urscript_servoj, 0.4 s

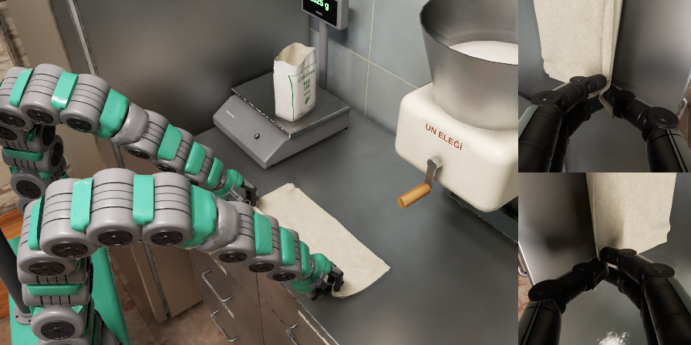R joints 13 4 8 31 4 5 -37, 615 -298 950, 52 11 -84, 82 18 54, 0, tips 0 -8 146, 12 4 147, -12 4 147. L joints -30 3 -11 32 -11 6 60, 542 35 950, 52 12 -84, -82 -18 -54, 0, tips 0 6 146, 12 -6 147, -12 -4 147. Camera 243 -952 1966, 24 71 -66, 92 -38 -6
servoj([0.2304, 0.0774, 0.1443, 0.5396, 0.0735, 0.0855, -0.6533]) # right
rq_move(255) # right
set_thumb([0.000, -0.008, 0.146]) # right
set_index([0.012, 0.004, 0.147]) # right
set_middle([-0.012, 0.004, 0.147]) # right
servoj([-0.5242, 0.0566, -0.1852, 0.5635, -0.1876, 0.1100, 1.0468]) # left
rq_move(255) # left
set_thumb([0.000, 0.006, 0.146]) # left
set_index([0.012, -0.006, 0.147]) # left
set_middle([-0.012, -0.004, 0.147]) # left

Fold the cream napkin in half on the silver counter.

servoj([0.2419, 0.0846, 0.1270, 0.5437, 0.0738, 0.0934, -0.6440]) # right
set_thumb([0.000, 0.003, 0.141]) # right
set_index([0.012, -0.005, 0.144]) # right
set_middle([-0.012, -0.004, 0.144]) # right
servoj([-0.5330, 0.0645, -0.1580, 0.5675, -0.1850, 0.1127, 1.0331]) # left
set_thumb([0.000, -0.004, 0.141]) # left
set_index([0.012, 0.001, 0.144]) # left
set_middle([-0.012, 0.005, 0.144]) # left
